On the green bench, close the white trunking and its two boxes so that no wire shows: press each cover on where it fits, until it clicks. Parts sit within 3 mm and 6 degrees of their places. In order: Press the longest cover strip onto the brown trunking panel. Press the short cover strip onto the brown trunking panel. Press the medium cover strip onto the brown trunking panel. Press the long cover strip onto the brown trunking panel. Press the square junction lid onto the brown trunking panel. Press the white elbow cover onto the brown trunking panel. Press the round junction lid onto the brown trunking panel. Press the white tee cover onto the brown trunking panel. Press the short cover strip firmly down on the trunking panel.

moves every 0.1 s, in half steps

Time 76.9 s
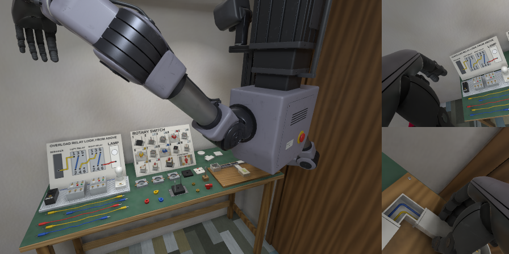C521 R624677542501600501591499541025t515526624i522565625m505564625r488543556l472540551e651625466 L404502386500600500566500425096t515512623i526395624m505394625r484394622l460398603e474497333

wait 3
Rt502524493i499489497m500485493
Rt501510498i500495499m500493498
R496500500t500499500i500501500m500500501
Rm500501500
Ri500501500
Rt500499500m500500499
Rt500498500i500501500m500501499
Rt500494500i501505500m500506500r500499502l500499502
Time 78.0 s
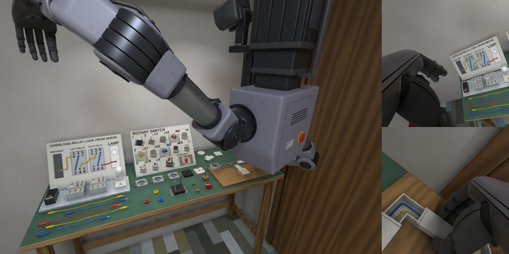C521 R624677542501600501591499541030t515523625i522569626m505568625r488543556l472540551e650625466 L404502386500600500566500425096t515512623i526395624m505394625r484394622l460398603e474498333

Rt500493500i501510500m500510500r500499505l500499504
Rt500495500m500508500r500499505l501498505
Rt500498500i500503500m500503500r500499505l500498505
Rr500499505l500499504
Rr500499504l500500503
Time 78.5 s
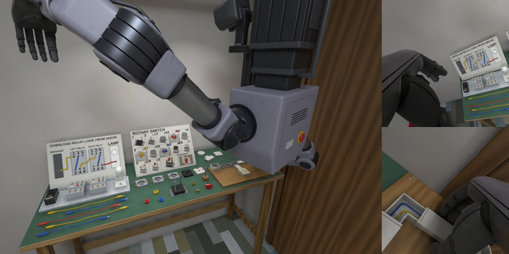C521 R624677542501600501591499541044t515518625i523576626m505576626r489541563l473538558e650625466 L404502386500600500566500425096t515512623i526395624m505394625r484394622l460398603e474498333

Rt500501500r500499503
Rl500500501
hold
Rr500500501
hold
R500488500
R500472502
R495466518500490500500
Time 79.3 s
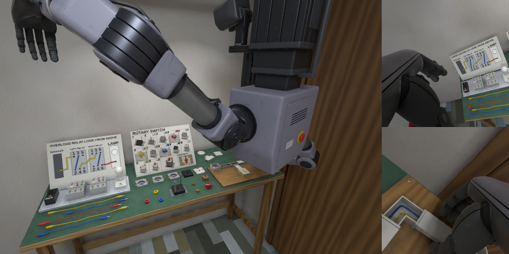C521 R624675542501600501591499541043t515518625i523576626m505576626r489540566l473538559e652624467 L404502386500600500566500425096t515512623i526395624m505394625r484394622l460398603e474498333

R485468539500480500500
R476478554498472500500
R470492558498466500500
R470500558500464500500
R470500558500464502500
